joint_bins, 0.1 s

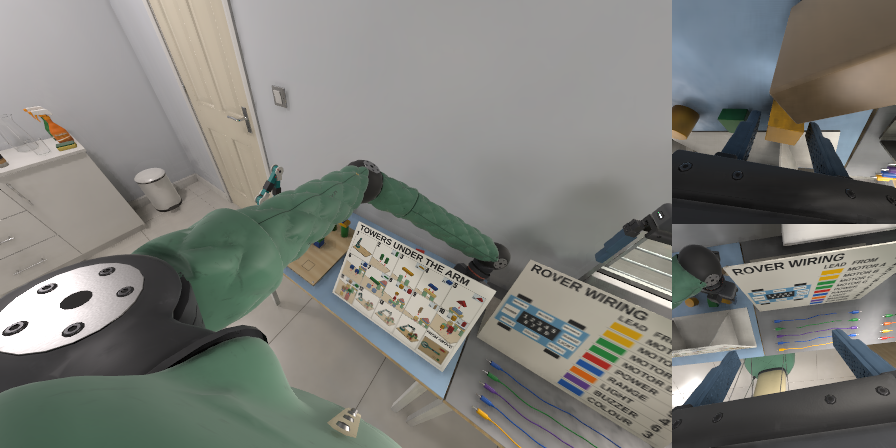R joints 74 60 -62 122 90 -106 60, 643 -304 1156, 0 0 -100, 0 -100 0, 110. L joints 77 7 -114 74 103 -86 36, 693 -82 745, -44 25 -86, -49 -87 0, 55. Torso joints 749. Base. Head 33 44. Camera 134 39 1512, 60 40 -70, 55 -84 -1

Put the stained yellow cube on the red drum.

128 128 128 128 128 128 128 255 128 128 128 128 128 128 128 65 128 128 128 128 128 128
